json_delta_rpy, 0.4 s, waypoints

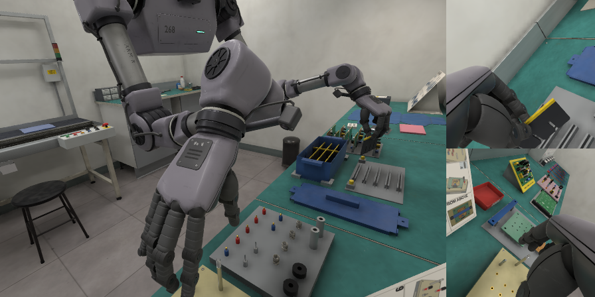R 466 -369 213, 0 0 -100, 11 -99 0, 96, tips 15 -12 123, 26 105 124, 5 106 125, -16 106 122, -40 102 103. L 562 357 161, 6 -2 -100, -92 39 -6, 0, tips 15 -41 123, 21 -53 125, 5 -52 125, -12 -42 56, -28 -40 52. Base. Camera 621 -521 427, -59 72 -36, 79 62 -6

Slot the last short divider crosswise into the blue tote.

{"right": {"thumb": {"thumb_x": 0.0, "thumb_y": 0.1, "thumb_z": 0.0}, "index": {"index_x": 0.0, "index_y": -0.1, "index_z": 0.0}, "middle": {"middle_x": 0.0, "middle_y": -0.1, "middle_z": 0.0}, "ring": {"ring_x": 0.0, "ring_y": -0.1, "ring_z": 0.0}, "little": {"little_x": 0.0, "little_y": -0.1, "little_z": 0.0}}, "left": {"position": {"x": -57.6, "y": -12.6, "z": -4.1}, "rotation": {"roll": -0.8, "pitch": -0.8, "yaw": -27.6}, "thumb": {"thumb_x": 5.1, "thumb_y": -32.6, "thumb_z": -17.5}, "index": {"index_x": -1.0, "index_y": 17.0, "index_z": -8.0}, "middle": {"middle_x": 0.0, "middle_y": 16.1, "middle_z": -9.8}, "ring": {"ring_x": 0.1, "ring_y": 0.0, "ring_z": -0.1}, "little": {"little_x": 0.2, "little_y": -0.1, "little_z": -0.1}}}
